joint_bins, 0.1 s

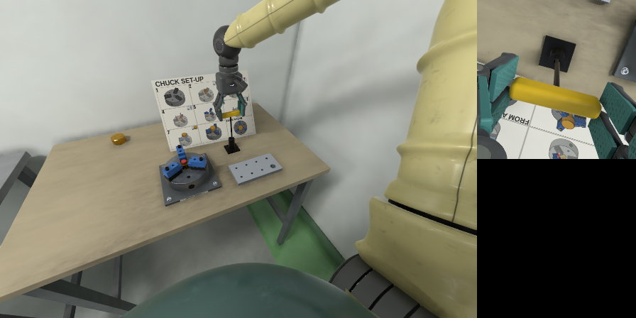R joints 150 28 27 104 -42 -63 33, 712 -218 183, 0 0 -100, -3 100 0, 79. Torso joints 530. Base. Head -21 44. Camera 127 -30 523, 67 -26 -69, -36 -93 0

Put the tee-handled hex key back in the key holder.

128 128 128 129 128 129 128 159 128 128 128 128 128 128
